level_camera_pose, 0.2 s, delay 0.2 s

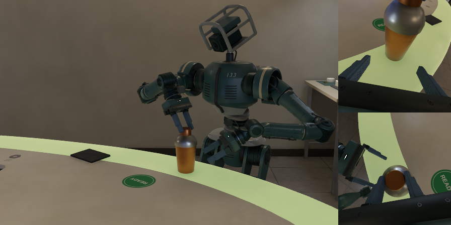R 58 414 1486, 35 84 -42, -77 0 -64, 43. L 146 528 1493, -87 50 -7, -7 0 100, 104. Base. Camera 1516, 0 23 97, 100 2 0
R514603621535584458423500436043 L537632623413550493493500600104 B500500500

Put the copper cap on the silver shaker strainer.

R514605621535584458423500436064
